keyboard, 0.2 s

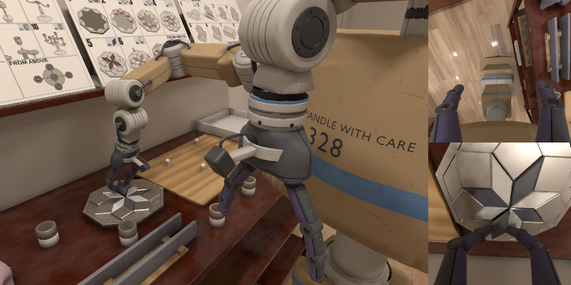R -277 464 737, -27 94 19, -57 0 -82, 24, tips 0 -21 146, 0 19 146. L 66 244 279, 0 100 0, -64 0 77, 126, tips 0 75 146, 0 -74 147. Base. Camera 1276, 0 40 92, 100 -1 0

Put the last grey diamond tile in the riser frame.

R> f3 s1 q1 x14
